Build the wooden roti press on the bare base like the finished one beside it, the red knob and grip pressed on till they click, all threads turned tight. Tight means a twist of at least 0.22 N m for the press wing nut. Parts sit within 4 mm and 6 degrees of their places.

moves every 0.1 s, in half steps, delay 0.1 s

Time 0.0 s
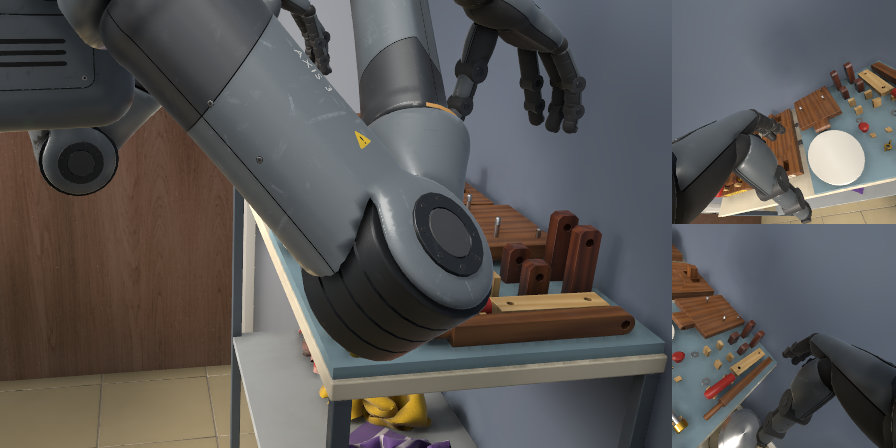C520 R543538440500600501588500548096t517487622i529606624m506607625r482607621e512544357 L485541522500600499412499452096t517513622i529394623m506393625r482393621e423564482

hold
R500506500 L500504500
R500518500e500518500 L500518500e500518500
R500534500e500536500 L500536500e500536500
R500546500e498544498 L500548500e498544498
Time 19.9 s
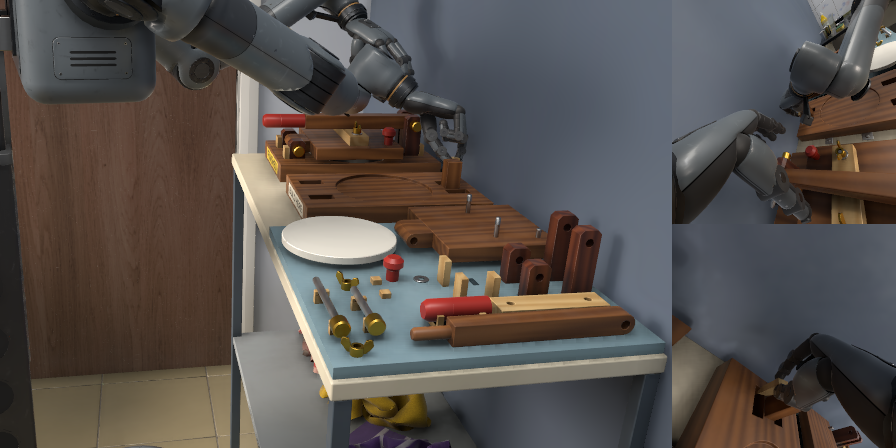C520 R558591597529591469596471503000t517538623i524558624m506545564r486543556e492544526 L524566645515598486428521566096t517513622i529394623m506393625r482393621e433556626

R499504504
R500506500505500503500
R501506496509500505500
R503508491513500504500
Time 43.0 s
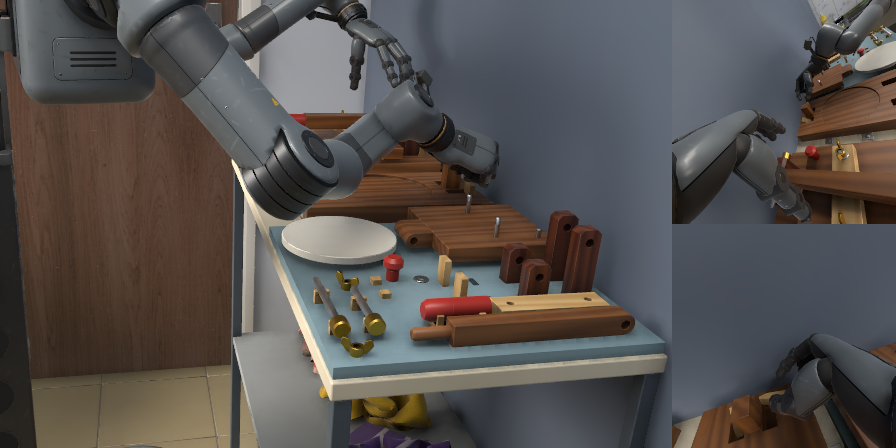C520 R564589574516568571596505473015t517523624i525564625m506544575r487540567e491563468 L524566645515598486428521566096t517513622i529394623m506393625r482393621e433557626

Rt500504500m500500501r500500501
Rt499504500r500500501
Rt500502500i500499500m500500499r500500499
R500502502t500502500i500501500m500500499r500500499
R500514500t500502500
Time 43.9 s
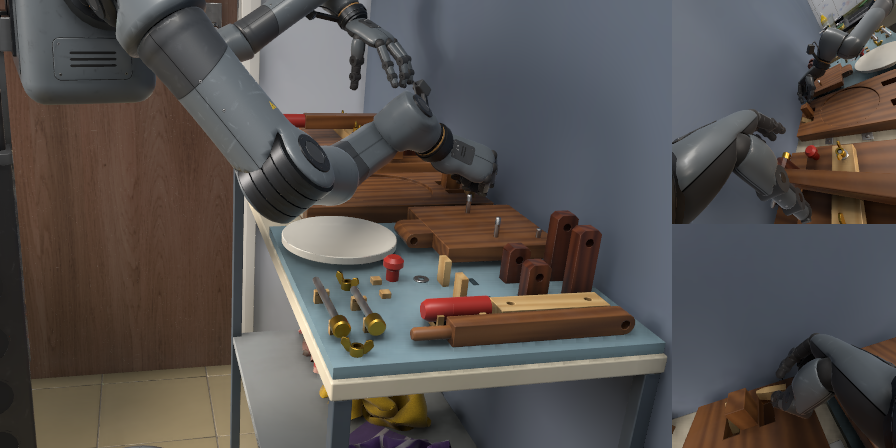C520 R564594575516568571596505473009t517529623i525564625m506544575r487540566e489564468 L524566645515598486428521566096t517513622i529394623m506393625r482393621e433557626

R500516500t500504500i499494500
R500508498t500504500i499494500
Rt500504500i499494500
Rt500504500i500494500
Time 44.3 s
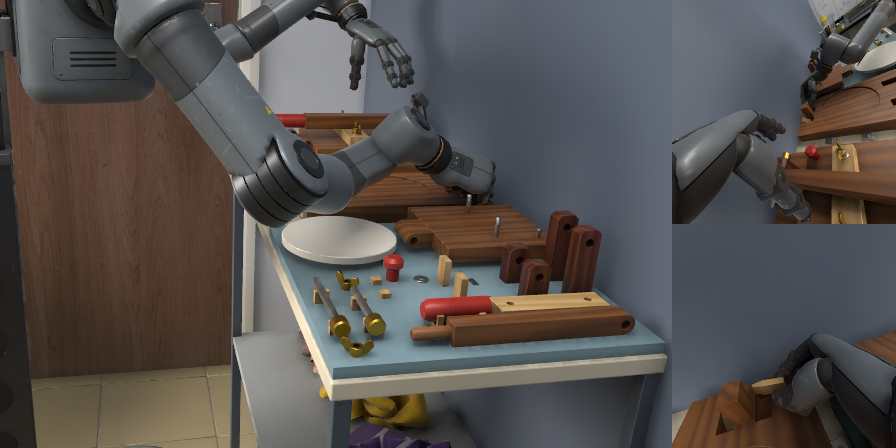C520 R564598575517567572596504474002t517532623i524558625m506544575r487540566e487566469 L524566645515598486428521566096t517513622i529394623m506393625r482393621e433557626

R500500500t500502500
Rt500504499i499495498
Rt500508497i499491496m500500497r500500497
Rt501512496i499488494
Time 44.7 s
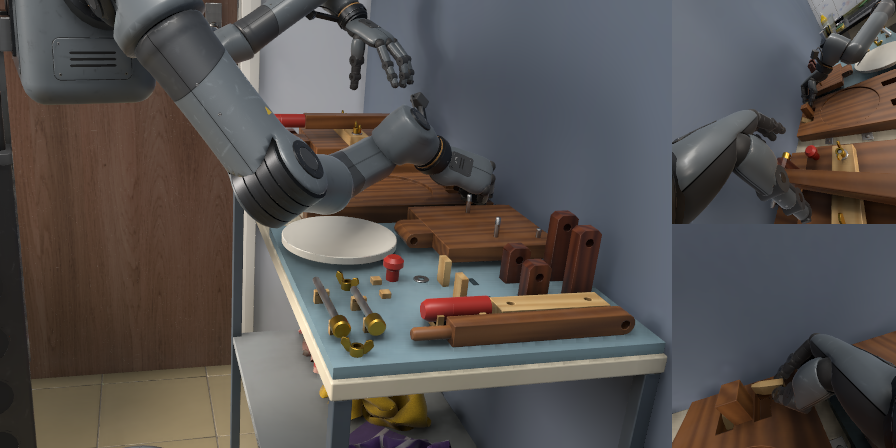C520 R564598574517567572596504473000t517534624i524555626m506544575r487540566e487566469 L524566645515598486428521566096t517513622i529394623m506393625r482393621e433557626

Ri499489495m500500497r500500497
R500498500t502512496i499489495m500500497r500500497
R500482500t502510497i499491497m500500497r500500497e509490494
R499462496498500500500t502506499i499494499m500500497r500500497
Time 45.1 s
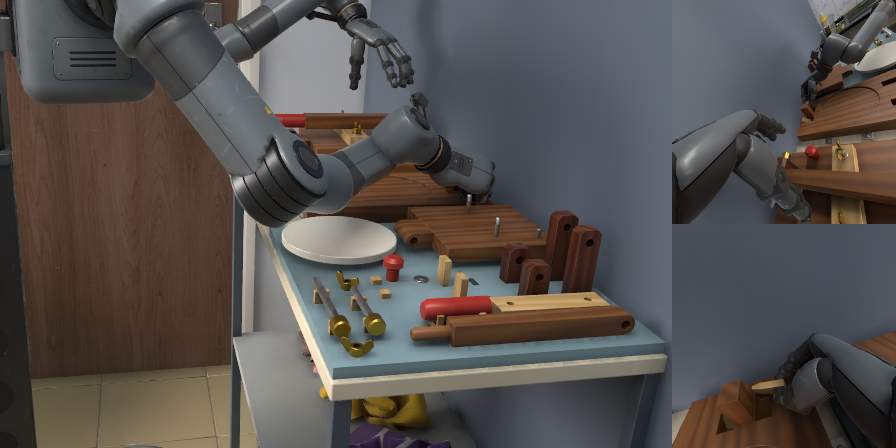C520 R563598575517567572596504473000t516535623i524554625m506544571r487540563e487566469 L524566645515598486428521566096t517513622i529394623m506393625r482393621e433557626

R492450475488498498500m500500497r500500497
R482450448475496498500i500493498m500500497r500501498
R471458422463494498500t503507498
R464468403455494497500t503509497i499492496m500501498r500501499e513450427
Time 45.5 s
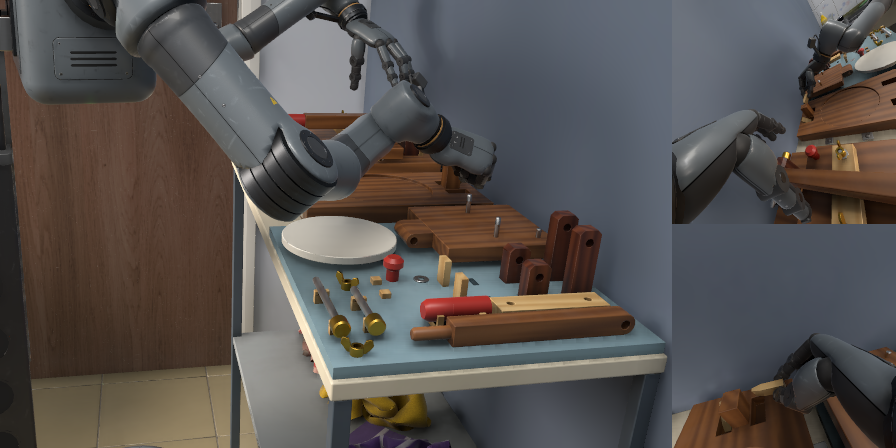C520 R562589569517573566597501474000t516534624i524554626m506544567r487540559e491561463 L524566645515598486428521566096t517513622i529394623m506393625r482393621e433557626

R463474395451492496500t503510497i499491496m500501498r500501498e508444426
R464476392449492496500t503511496i499489495e503442431
R468474392445492497500t503512496i499488495m500500498r500501499e502438437
R476474390443492497500t503513496i499487494r500501499e501436443
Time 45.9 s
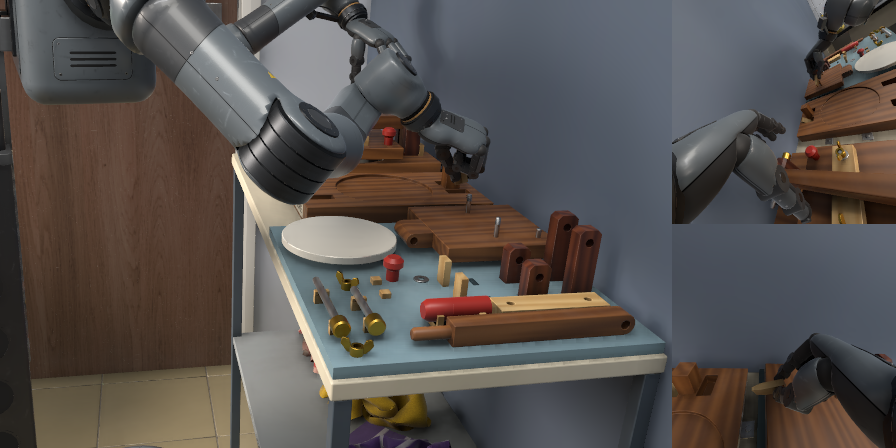C520 R554583546517591538598490481000t516535623i524554625m506545565r487542557e492550447 L524566645515598486428521566096t517513622i529394623m506393625r482393621e433557626

R486476391443492497500e500434449
R496476389441492495500
R504476388441492495500
R510480389441492495500
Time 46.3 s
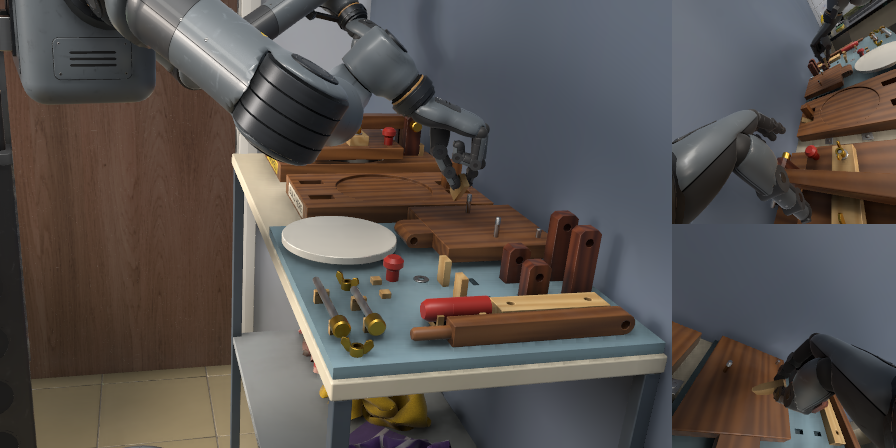C520 R551578521519598498598481494000t515535623i524553625m506545563r486543556e491536436 L524566645515598486428521566096t517513622i529394623m506393625r482393621e433557626

R511502393441492497500
R511528405447492496500t504511497i499489496
R509558440467496497500t504510497i499491496e493498493
R504578477488498500500t504506499i500494498
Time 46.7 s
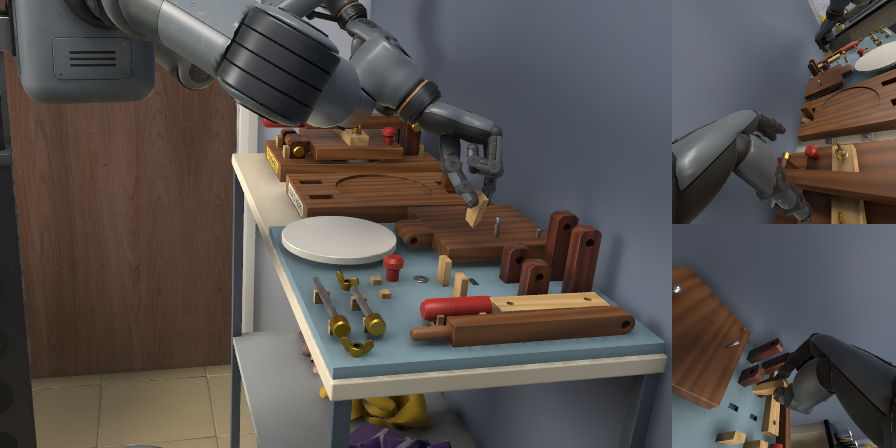C520 R553578498523589460597478509000t515535623i524554625m506545563r486543556e489526429 L524566645515598486428521566096t517513622i529394623m506393625r482393621e433557626

R500572498m500500501r500500501
R498554502500500500500m500500502
R498526500r500499502
R498508500
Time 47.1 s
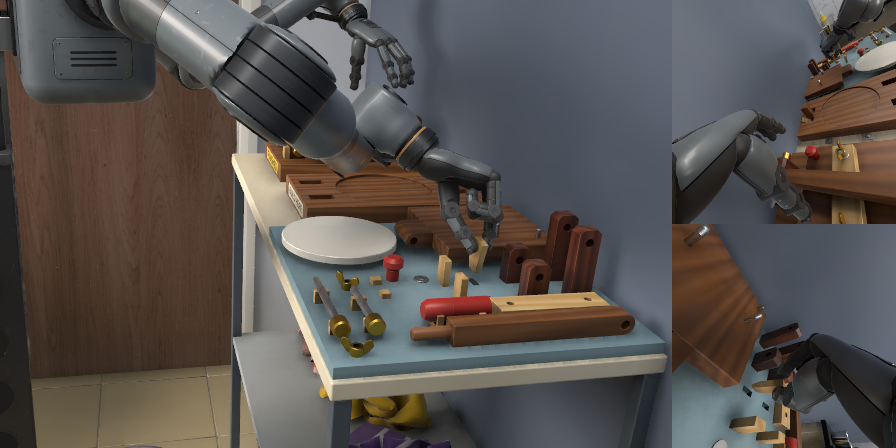C520 R553593495524586455597479511000t517534624i524555625m506545564r486543557e488532431 L525566645515598486428521566096t517513622i529394623m506393625r482393621e433557626

hold
hold
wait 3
R500502500500502500500
R500504500498508500500
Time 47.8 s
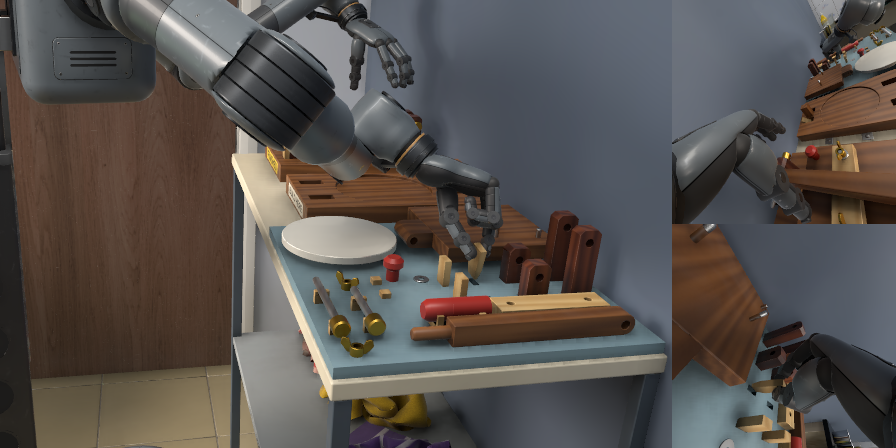C520 R553594495524586455597479511000t517534624i524555625m506545565r487542558e488532431 L524566645515598486428521566096t517513622i529394623m506393625r482393621e433557626

R500508500498512500500
R500508500498512500500
R500506498498510500500
R503504491
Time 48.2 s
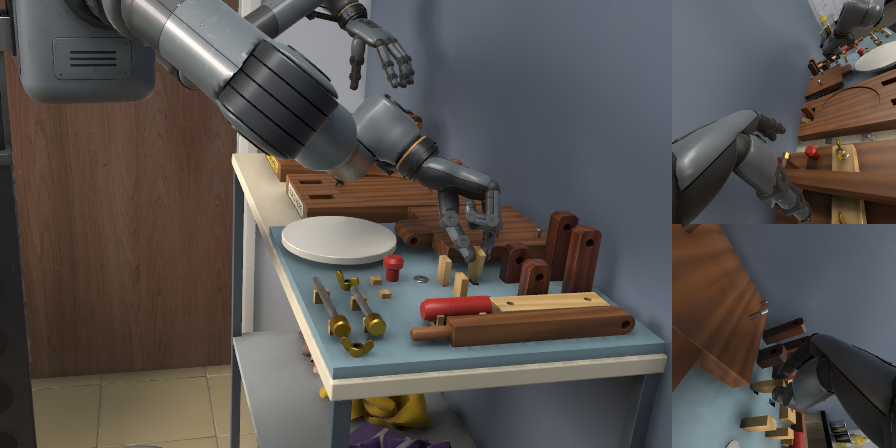C520 R553595495520586453598479504000t517534624i524555625m506545565r487542558e489536434 L524566645515598486428521566096t517513622i529394623m506393625r482393621e433557626

hold
R500504500496500499500
R499506504491500497500
R497508507489500498500
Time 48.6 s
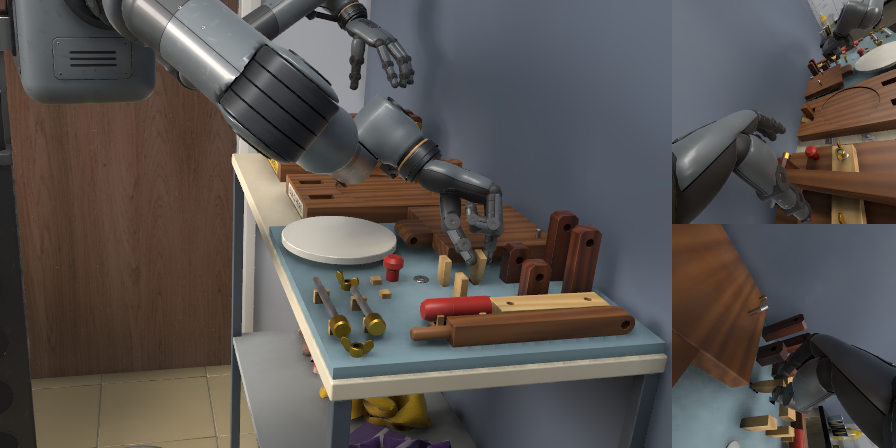C520 R553596493519585451598479502000t517534624i524555625m506545565r487542558e489537434 L524566645515598486428521566096t517513622i529394623m506393625r482393621e433557626

R497506507488500498500
R497504509487500496500
R499506506487500496500
R499506506488500498500t501507498i499494498
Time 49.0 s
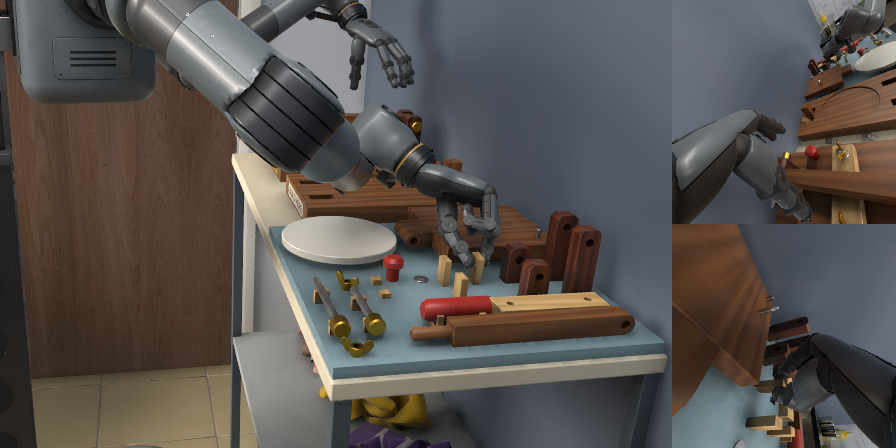C520 R553597495521580444597477504000t517534624i524555625m506545565r487542558e491540438 L524566645515598486428521566096t517513622i529394623m506393625r482393621e433557626

R499506506489500498500
R497506507489500498500
R497504507489500498500
hold
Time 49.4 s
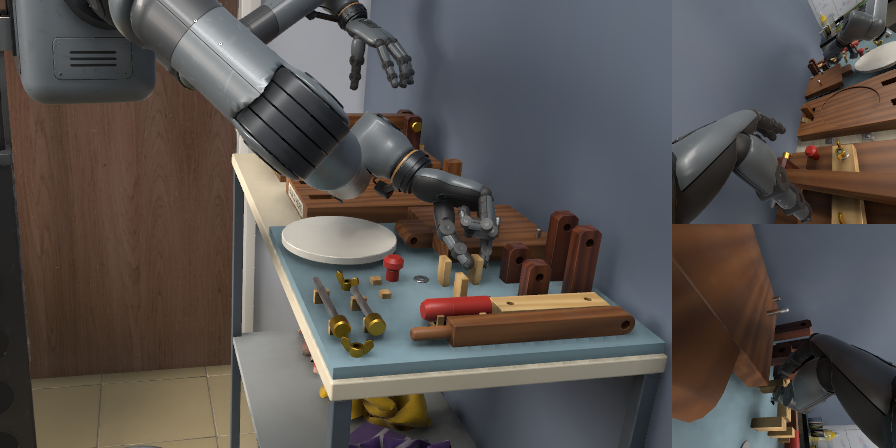C520 R553598496523574437597476506000t517535623i524555625m506545565r487542558e492543442 L524566645515598486428521566096t517513622i529394623m506393625r482393621e433557626

hold
hold
Rt501503499i500497499
Rt501500500i500499500
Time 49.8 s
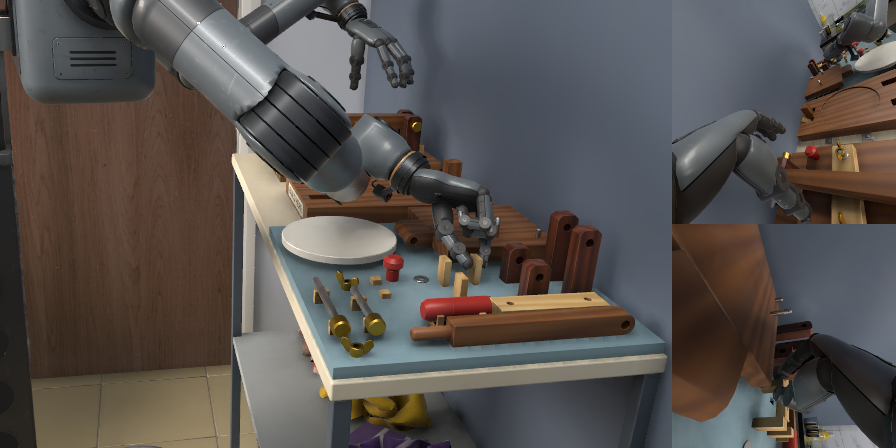C520 R552599496523572435597475507000t516535623i524555625m506545565r487542558e493543443 L524566645515598486428521566096t517513622i529394623m506393625r482393621e433557626

Rt500499500i500501500
Rt500498500i500502500
Rt500498500i500502500
Rt500497500i500503500
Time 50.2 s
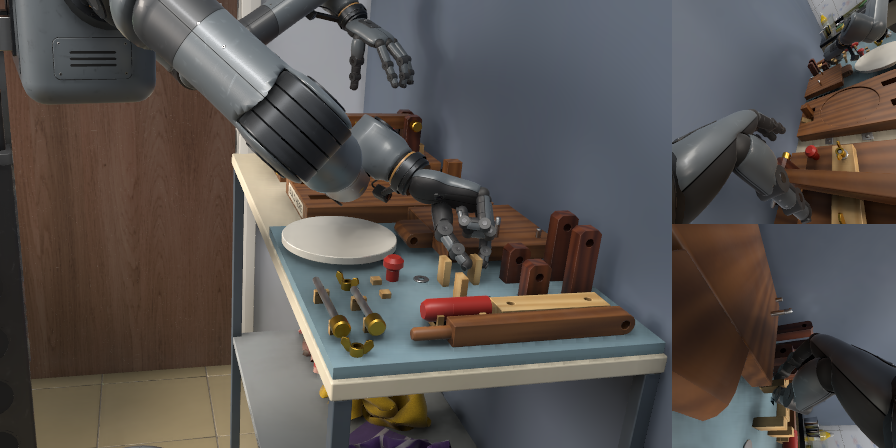C520 R552599496523573435597475507001t516533624i524556626m506545565r487542558e493543443 L524566645515598486428521566096t517513622i529394623m506393625r482393621e433557626

Rt500496500i500506500m500499504r500499503
Rt500499500i500505499m500500506r500499505
Rm500500506r500499506
Ri500501500m500500505r500499505
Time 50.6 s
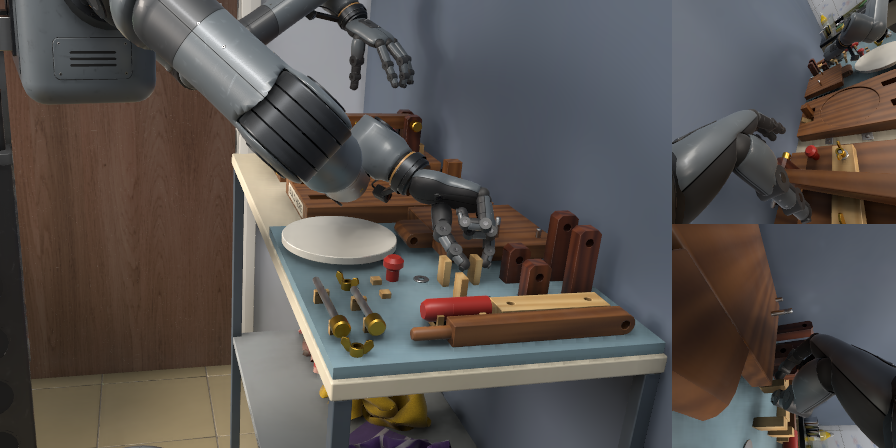C520 R552599496523573435597475507006t516530624i525561625m506544568r487541561e493543443 L524566645515598486428521566096t517513622i529394623m506393625r482393621e433557626

Rm500499504
Rr500500502
hold
hold
R499498496513500504500e497484484
